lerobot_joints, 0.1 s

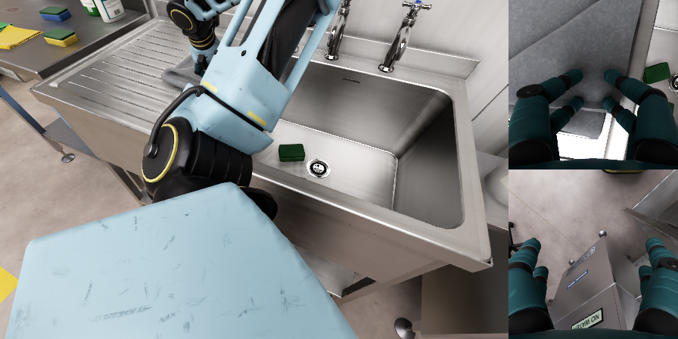R joints 145 54 -126 110 -59 91 136, 418 -242 1033, 0 0 -100, 0 100 0, 112, tips 19 -66 131, 19 66 131, -19 66 131, -19 -66 131. L joints 131 19 92 112 85 55 -171, 189 679 937, 24 35 -90, 82 -57 0, 22, tips 19 19 131, 19 -19 131, -19 -19 131, -19 19 131. Torso joints 611. Camera 78 70 1302, 20 56 -80, 94 -34 0
{"right_j1.pos": 144.5, "right_j2.pos": 54.0, "right_j3.pos": -126.3, "right_j4.pos": 109.8, "right_j5.pos": -59.1, "right_j6.pos": 90.8, "right_j7.pos": 136.0, "right_grip.pos": 100, "right_thumb_x.pos": 18.6, "right_thumb_y.pos": -65.9, "right_thumb_z.pos": 131.1, "right_index_x.pos": 18.6, "right_index_y.pos": 65.8, "right_index_z.pos": 131.2, "right_middle_x.pos": -18.6, "right_middle_y.pos": 65.8, "right_middle_z.pos": 131.2, "right_ring_x.pos": -18.6, "right_ring_y.pos": -65.8, "right_ring_z.pos": 131.2, "left_j1.pos": 131.4, "left_j2.pos": 19.1, "left_j3.pos": 92.4, "left_j4.pos": 111.7, "left_j5.pos": 85.0, "left_j6.pos": 55.4, "left_j7.pos": -171.4, "left_grip.pos": 20, "left_thumb_x.pos": 18.6, "left_thumb_y.pos": 19.1, "left_thumb_z.pos": 131.3, "left_index_x.pos": 18.6, "left_index_y.pos": -19.0, "left_index_z.pos": 131.0, "left_middle_x.pos": -18.6, "left_middle_y.pos": -19.1, "left_middle_z.pos": 130.9, "left_ring_x.pos": -18.6, "left_ring_y.pos": 18.7, "left_ring_z.pos": 130.9, "t1.pos": 610.8}

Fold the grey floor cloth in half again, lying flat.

{"right_j1.pos": 144.5, "right_j2.pos": 53.9, "right_j3.pos": -126.3, "right_j4.pos": 109.8, "right_j5.pos": -59.1, "right_j6.pos": 90.8, "right_j7.pos": 136.1, "right_grip.pos": 100, "right_thumb_x.pos": 18.6, "right_thumb_y.pos": -65.8, "right_thumb_z.pos": 131.2, "right_index_x.pos": 18.6, "right_index_y.pos": 65.7, "right_index_z.pos": 131.2, "right_middle_x.pos": -18.6, "right_middle_y.pos": 65.7, "right_middle_z.pos": 131.2, "right_ring_x.pos": -18.6, "right_ring_y.pos": -65.7, "right_ring_z.pos": 131.2, "left_j1.pos": 131.1, "left_j2.pos": 20.0, "left_j3.pos": 93.5, "left_j4.pos": 111.6, "left_j5.pos": 86.2, "left_j6.pos": 54.5, "left_j7.pos": -172.4, "left_grip.pos": 20, "left_thumb_x.pos": 18.6, "left_thumb_y.pos": 19.8, "left_thumb_z.pos": 131.1, "left_index_x.pos": 18.6, "left_index_y.pos": -19.7, "left_index_z.pos": 130.9, "left_middle_x.pos": -18.6, "left_middle_y.pos": -20.2, "left_middle_z.pos": 131.1, "left_ring_x.pos": -18.6, "left_ring_y.pos": 19.3, "left_ring_z.pos": 131.1, "t1.pos": 610.7}
